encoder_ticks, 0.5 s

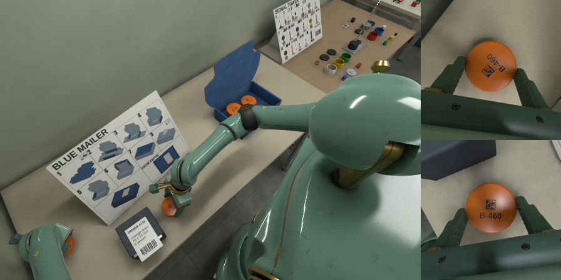R joints 64 6 -86 88 75 -83 42, 425 103 34, 15 31 -94, 90 -43 0, 75. L joints 79 40 -95 50 95 -60 47, 646 418 32, 33 9 -94, 26 -97 0, 75. Torso joints 338. Base. Camera 164 253 868, 30 -46 -83, -83 -56 1
2776,2113,1070,3055,2901,1098,2530,75,2944,2501,970,2616,3125,1370,2585,75,338,0,0,2048

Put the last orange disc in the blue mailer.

2828,2283,1107,3237,2958,1013,2713,61,3034,2622,921,2965,3078,1288,2741,60,338,0,0,2048
